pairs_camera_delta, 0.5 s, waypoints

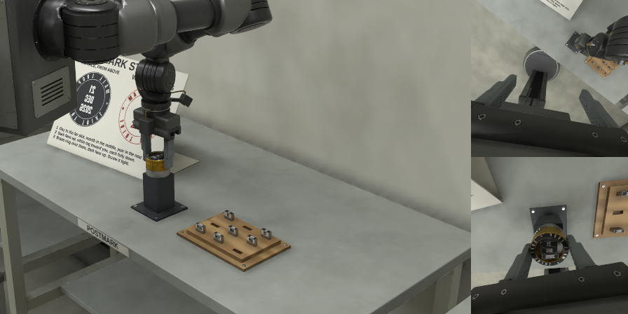R -186 5 1876, -1 92 40, 79 26 -56, 58. L -358 -333 1703, -2 92 40, 92 17 -35, 110. Camera 890, 1 -92 -40

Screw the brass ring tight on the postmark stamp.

R: position x=+1 y=+0 z=+0 rotation rx=-0.1 ry=+4.7 rz=+2.1 grip=-5 | L: position x=+0 y=+0 z=+0
